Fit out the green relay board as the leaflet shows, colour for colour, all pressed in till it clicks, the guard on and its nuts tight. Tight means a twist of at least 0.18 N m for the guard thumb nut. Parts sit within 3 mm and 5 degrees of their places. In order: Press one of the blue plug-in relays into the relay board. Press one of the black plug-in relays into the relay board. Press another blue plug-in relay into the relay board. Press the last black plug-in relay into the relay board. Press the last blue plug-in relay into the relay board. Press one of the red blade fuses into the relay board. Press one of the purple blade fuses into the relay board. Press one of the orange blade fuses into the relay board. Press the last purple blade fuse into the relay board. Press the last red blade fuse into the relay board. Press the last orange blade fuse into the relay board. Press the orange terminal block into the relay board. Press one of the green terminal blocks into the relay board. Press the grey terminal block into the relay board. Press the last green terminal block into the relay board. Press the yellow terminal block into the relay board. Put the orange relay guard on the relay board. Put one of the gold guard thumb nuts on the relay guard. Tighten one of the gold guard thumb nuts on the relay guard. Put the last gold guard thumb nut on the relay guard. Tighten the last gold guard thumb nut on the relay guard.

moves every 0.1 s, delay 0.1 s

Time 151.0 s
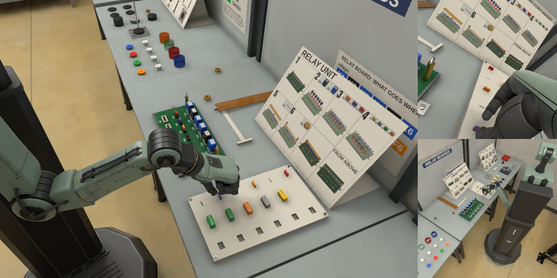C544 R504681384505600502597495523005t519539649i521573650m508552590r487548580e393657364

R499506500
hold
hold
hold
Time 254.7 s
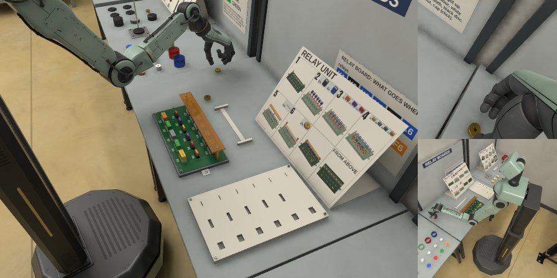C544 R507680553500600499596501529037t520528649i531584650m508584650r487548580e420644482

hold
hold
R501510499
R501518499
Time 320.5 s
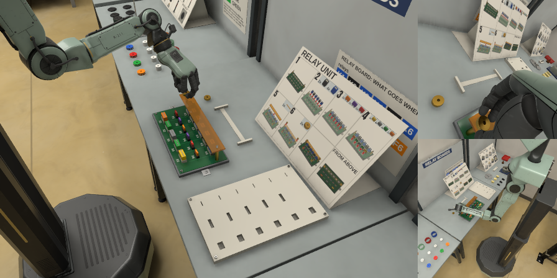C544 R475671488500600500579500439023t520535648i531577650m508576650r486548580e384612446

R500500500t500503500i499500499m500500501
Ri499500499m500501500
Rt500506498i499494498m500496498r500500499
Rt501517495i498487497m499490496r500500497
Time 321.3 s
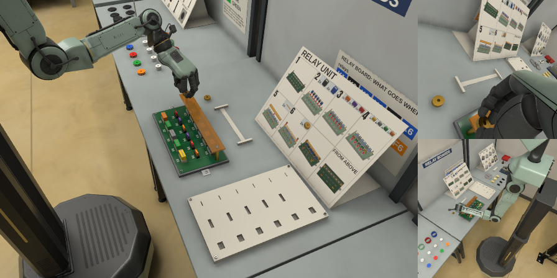C544 R476671488500600500579500439015t520539648i532573650m508573649r486548576e384612446

R500500500500514500500r500500497
R500500500500515500500r500501497
R500500500500516500500
R499500500500516500500r500501497
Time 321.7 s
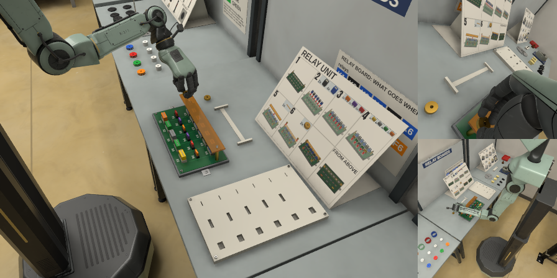C544 R476671488500600500563500423015t518539648i531573650m507573649r486549572e388610450

R499500500500516501500
R500500500499516501500r500501497
R500500500499515500500
R499500500500515500500
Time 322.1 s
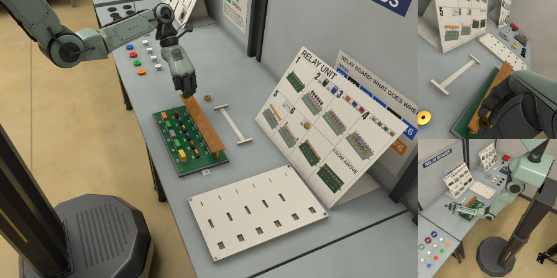C544 R476670488500600500542500409014t517539648i531572650m507573649r486550568e394608456

R499500500500516500500t506529489r500502499
R500501500500516501500
R500500500500511501500
R499500500500505500500
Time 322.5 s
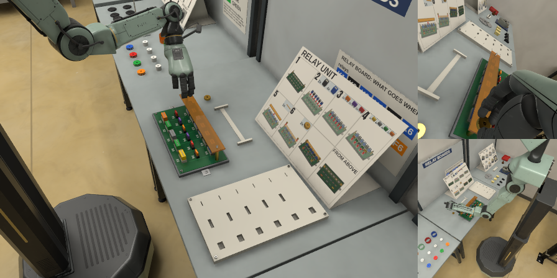C544 R476671488500600500520500402014t517539647i531572650m507573649r486552567e400605460

hold
hold
R499501500500499500500t505520493i497488496m500490496
R499500500500498500500t502506499i499497499m500497499
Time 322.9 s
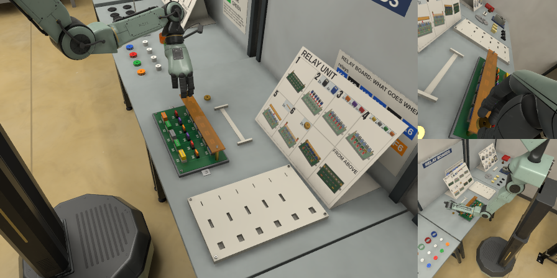C544 R476670488500600500518500402014t517539647i532572650m507573649r486552567e401605461

R499499500500496500500t500499500i500501500m500501500
R499497500500492500500
R500497500500483500500m500501500
R500499500500475500500t500499500i500500499
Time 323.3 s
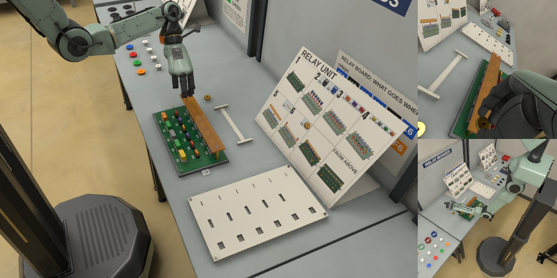C544 R476670488500600500528500404018t517538648i532575650m507574650r486552567e400606460

R500500500500472500500t500497500i500503500m500503500
R499500500500472499500t500494500i499506499m500505500r500498504
R500500500500477499500t501496501i499506500m501504500r500499506
R500501500500483499500t502498501i499503500m501503500r500499506
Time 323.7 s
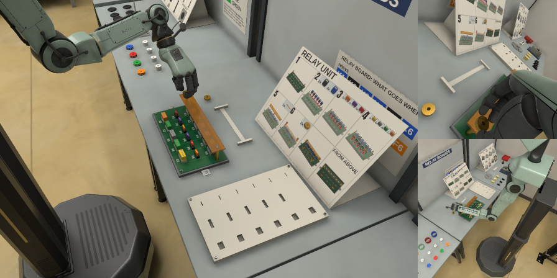C544 R475670488499600500564500423025t517534648i531579650m507578650r486551569e390610452

R500502500500485499500i499500500r500499507
R500502500500487500500i500499500r500499506
R500500500500492500500i500499500r500498505
Rr500499503
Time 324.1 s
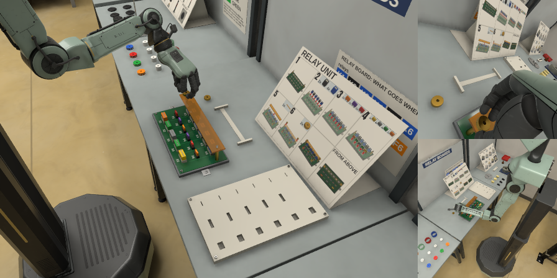C544 R475670488499600499579500438028t519533649i531580650m508580650r486549577e385611447

hold
hold
R500501500t501504500i500497500m500497500
Rt501505500i500495500m500496500
Rt500505500i500495500m500496500
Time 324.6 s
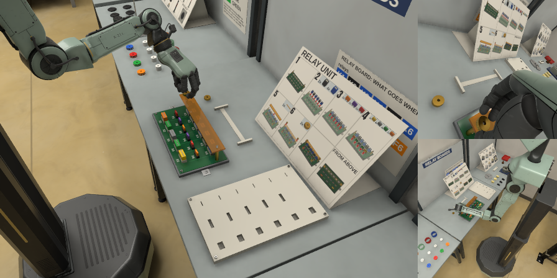C544 R475671488500600500579500439027t519534649i531579650m508579650r486549580e384612446

Rt500504500i500495500m500495500
Rt500499500i500500499m500495500
Rt500501500i500498500m501500500
Rt501513496i499493498m500496498r500500498
Rt502523493i498488497m500492496r500500496
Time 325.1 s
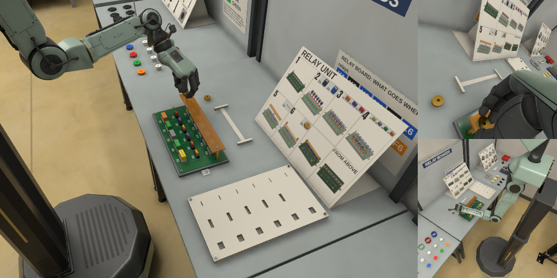C544 R476671488500600500579500439020t519536649i531576650m508575650r486549580e384612446

R500500500501504500500t502521493
R500500500500510500500t502522493i498488496m499490496r500500496
R501500500500514500500r500500497
R500500500500516500500t503522492i498487496m499490495r500500497
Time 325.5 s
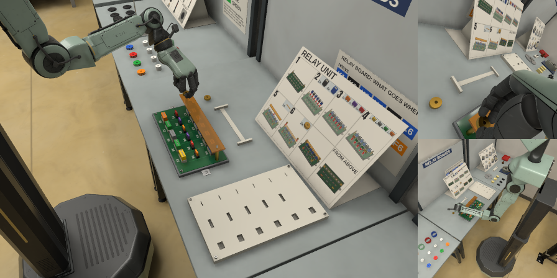C544 R476671488500600500573500431016t519539648i531574650m508574650r486549575e386611448

R500500500500516500500t504523492i498488496r500501497
R500500499500516500500
R500500499500516500500t506524491m500488495r500501497
R500500499499515501500t508527490i497487496m500487495r500501497
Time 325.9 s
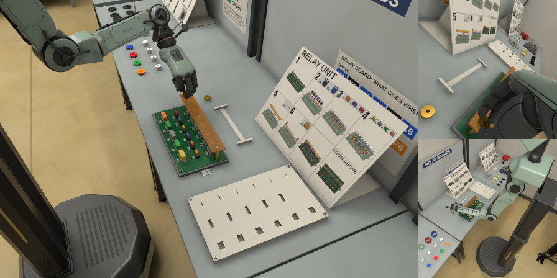C544 R476671488501600501556500417015t516540648i531574650m507574649r486549572e391610453

R500500499499515501500t509530488i497485494m500486494r500501497
R500500499500516500500r500501498
R500500499500516500500r500501499
R500501499500516500500r500501499
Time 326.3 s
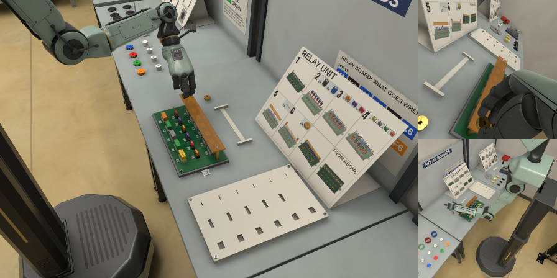C544 R476670488501600500532500405014t516540648i532573649m508574649r486551568e397607458

R500501499500513501500
R500500499500506501500t511530488
hold
hold
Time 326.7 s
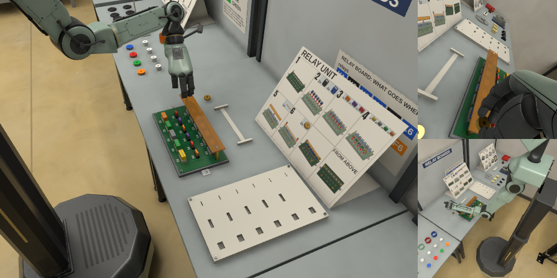C544 R476670488500600500518500402013t515541648i532573649m508574649r486552567e401605461

R500501499t506515495i498492498m500493497
Rt500499500i500499500m500501500
Ri501503501
Rt497492502i501504501
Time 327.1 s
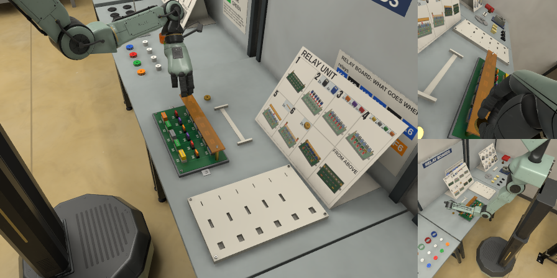C544 R476669488500600500518500402004t518548646i531570649m508572649r486552567e401605461

Rt498492502i500504500m500503500
Rt498491502i500503500
Rt498485502i500505500m500505500r500500501
Rt500477503i500509501m500509501r500498506
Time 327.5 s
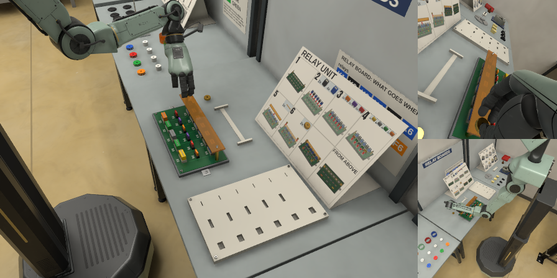C544 R476669488500600500518500402010t517546645i532575649m508576649r486552567e401605461

Rt501473504i499509501m500509501r500497508
Rt503471504m500505500r500497508
Rt503487502m500501500r500499506
Rt501503500r500500504
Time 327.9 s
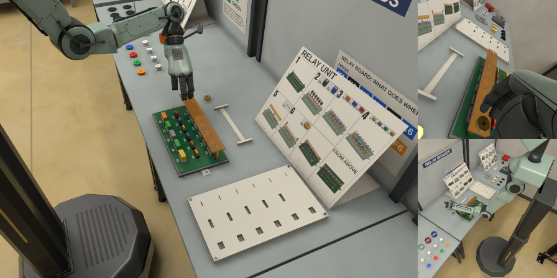C544 R476671488500600500518500402046t519519649i531584650m508585649r486548576e401605461

R500496500t500509500r500500503
R500491499
R503488502500498500500t500504500
R508488507500493500500
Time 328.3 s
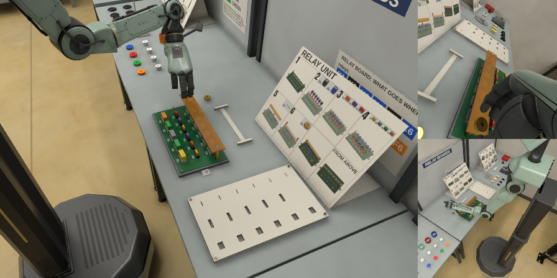C544 R476668488500600500519500402039t519526649i531585650m508584650r486548579e401605461

R513491511500488500500
R516497512500485500500
R518501513500484500500
R518503514500483499500
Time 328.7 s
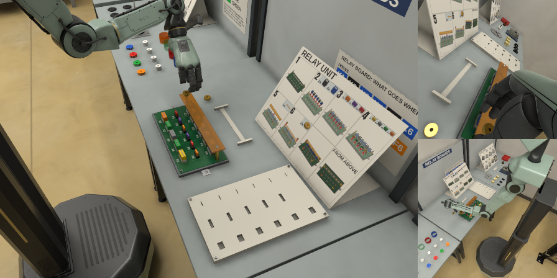C544 R482665493500600500537500407038t520527649i531585650m508584650r486548579e402604462

R519506515500482499500
R519509516500482500500
R518514515501483500500
R518522514501484499500
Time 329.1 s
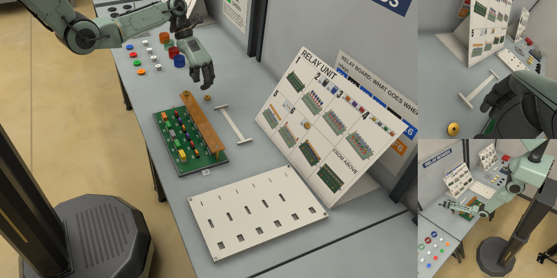C544 R490669499499600499561500420038t520527649i531585650m508584650r486548579e405603464

R514524510501487499500
R507523505501493499500
R502517502501497499500
hold
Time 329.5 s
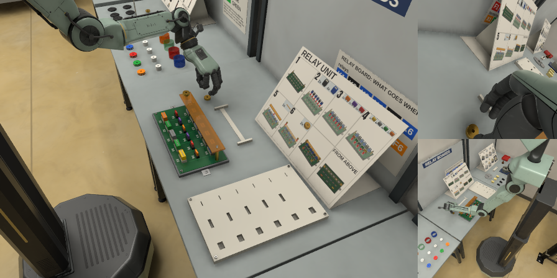C544 R495678503499600500572500430038t520527649i531585650m508584650r486548580e407601466

R500501500
hold
hold
R500509500
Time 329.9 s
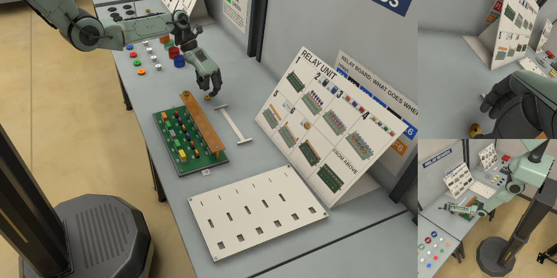C544 R495680503500600500573500431038t520527649i531585650m508584650r486548580e407601466

R499518500
R499520500
R499518500
R499511500
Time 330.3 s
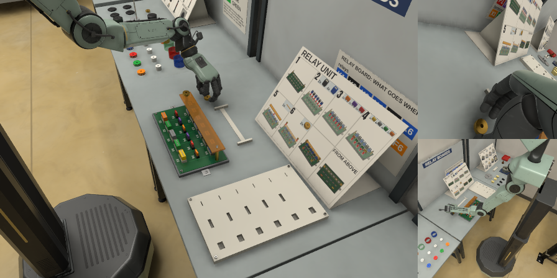C544 R495687503500600500573500431038t520527649i531585650m508584650r486548580e409600467

hold
R500501499
hold
Rt500503500i500497500m500499501
Rt500506500i500494500m500496501
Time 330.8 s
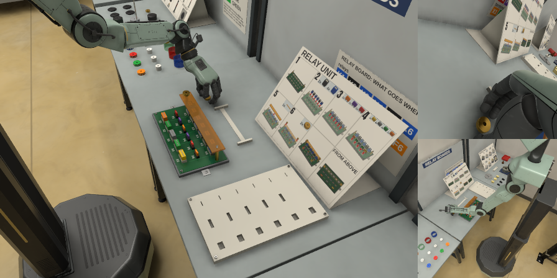C544 R495688503500600501573501431038t519527649i531585650m508584650r486548580e410600468

Rm500495500
R500502500t500506500i500494500m500494500
Rt500506500i500494500m500494500
Rt500506500i500494500m500494500
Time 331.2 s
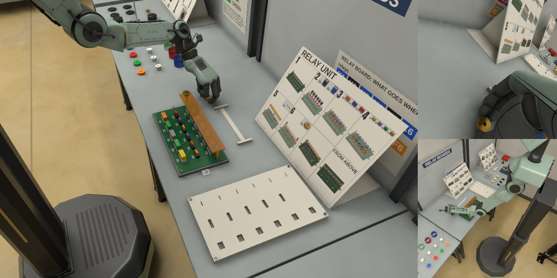C544 R495688503500600501573501431027t519532649i531578650m508579650r486548580e410600468

Rt500507499i500494499m500494499
Rt500508499i500494499m500494499
Rt501504499i499499500m500499500
Rt501509498i499498500m500498499r500500499
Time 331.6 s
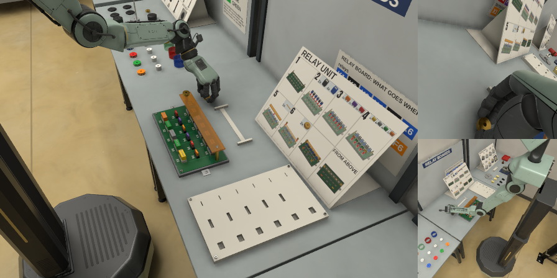C544 R495688503500600501573501431019t519534650i532572650m508573650r486548580e410600468

Rt502515496i498495499m500495498r500500497
Rt502519494i499492497m500493496r500500496
Rt502518495
R500499499i499491497m500492497r500500497
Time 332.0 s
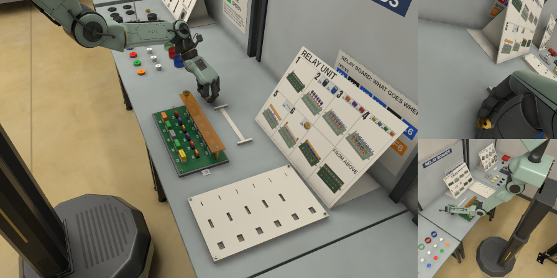C544 R495688503500600501573500431017t519537649i531572650m508573650r486548576e410600468

R500496499r500500497
R500491500t501517495r500500497
R500486499499499500500m499492497r500501497
R500481494499494500500r500501497
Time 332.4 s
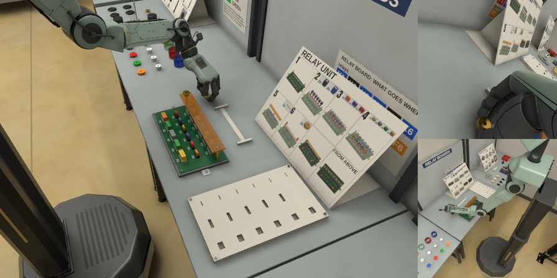C544 R495686503500600500573500431016t519537649i532572650m509573650r486548573e409600467

R501478488500489500500
R501481484501485500500r500501497
R502486482500483500500
R502490481500482500500
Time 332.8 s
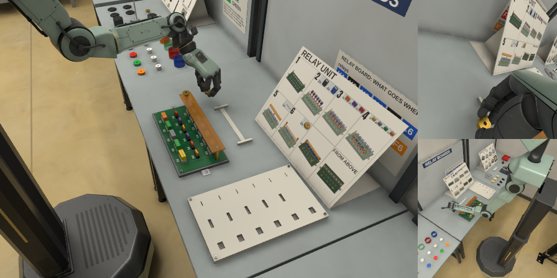C544 R496677498500600500584500446016t519537649i532572650m508573650r486550569e402605459

R502491481500482500500r500502499
R502492482500482500500
R502493482500482499500
R501494481500482499500
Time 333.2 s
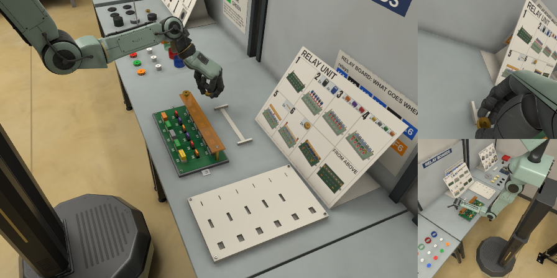C544 R496673489499600500596501472016t519537649i532572650m508573650r486552568e394609450

R501494481500483500500
R502494482500483500500
R502494482500482500500
R502495482500482500500
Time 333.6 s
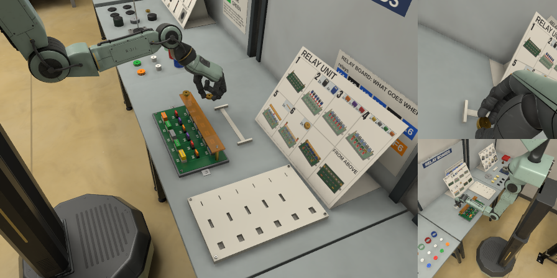C544 R497670481500600500600500499016t519537649i532572650m508573650r486552568e389611443

R502495482500483500500
R502496481500483500500
R501496481500482500500
R501496482500482500500
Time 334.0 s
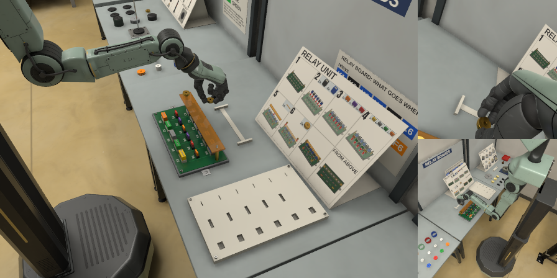C544 R498668473500600500597500526016t519537649i532572650m508573650r486552568e387612439

R502496482500482500500
R503496481500482500500
R502496481500482500500
R502496482500483500500
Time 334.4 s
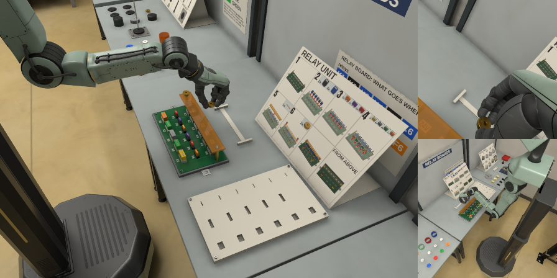C544 R498667465500600500586500552016t519537649i532572650m508573650r486552568e389611437

R502497482500483500500
R502497482500482500500
R502496482500482501500
R502497482500482501500
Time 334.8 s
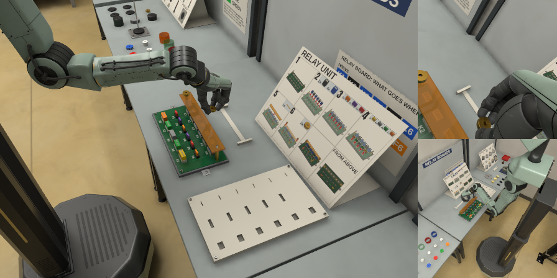C544 R499665458501600500571499571016t519537649i532572650m508573650r486552568e395610434

R502497481500482500500
R502498481499483500500t501516496
R502498482499483501500
R502497482500482501500
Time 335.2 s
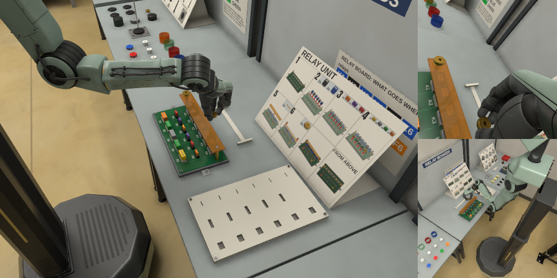C544 R500664448501600500546500589016t519537649i532572650m508573650r486552568e404608431

R502497482500482501500
R502498482500483501500
R502499482499483500500
R502499481499482500500
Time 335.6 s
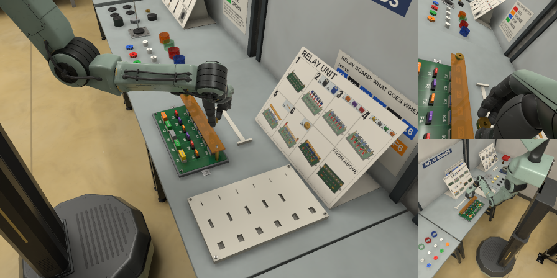C544 R501663440500600501520499598016t519537649i532572650m508573650r486552568e414603427

R502499482499482501500
R502499482500482501500
R502499482500482500500
R502500482499483500500
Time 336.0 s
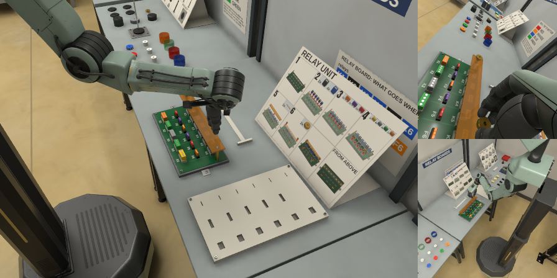C544 R501663433500600500495500600016t519537649i532572650m508573650r486552568e425597422

R502501482499483501500
R502502483500483501500
R502503484500484500500
R502508487499488500500
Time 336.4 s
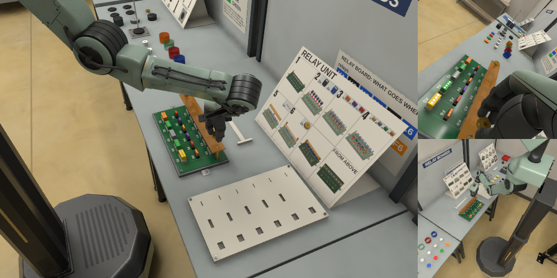C544 R502664424500600501465499594016t519537649i532572650m508573650r486552568e435589418

R501510491499492500500
R500507496
R500502499500499500500
hold
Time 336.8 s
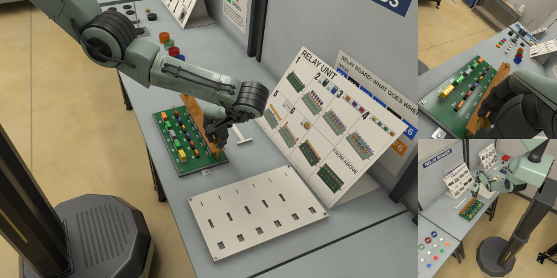C544 R502667421500600500456500590016t519537649i532572650m508573650r486552568e442583416

hold
R500500501
R500501501
R500504501
R500506500
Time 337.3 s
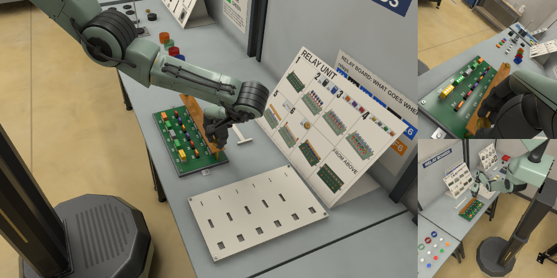C544 R502667421500600500456500590016t519537649i532572650m508573650r486552568e442582416

R499506500
R500505500
R500503500
hold
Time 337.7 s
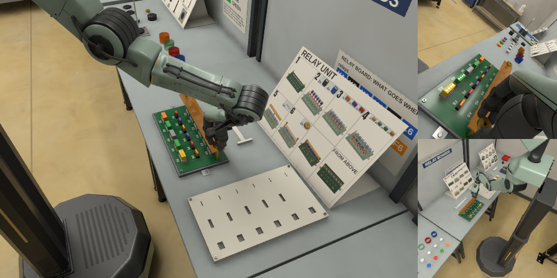C544 R502670421500600500456500590016t519537649i531571650m508573650r486552568e444581416

hold
R500501500500512500500
R500500500500524500500
R499499500500529500500
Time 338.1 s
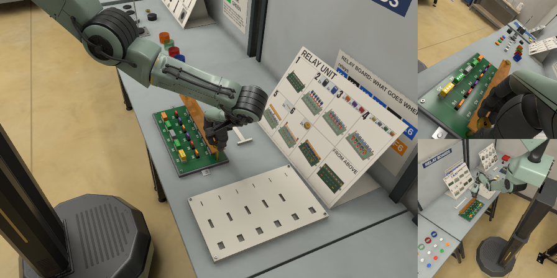C544 R502670421500600500462500593016t519537649i532571650m508573650r486552568e441583416

R499500500500533499500
R500500500500536499500
R500500500500537500500
R500500500500538500500
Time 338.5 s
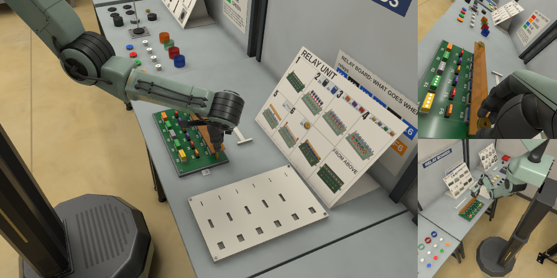C544 R502670421500600500511500599016t518537649i532571650m508573650r486552568e424597417

R500500500500538499500
R500500500500538499500
R500500500500538499500
R500500500500537499500
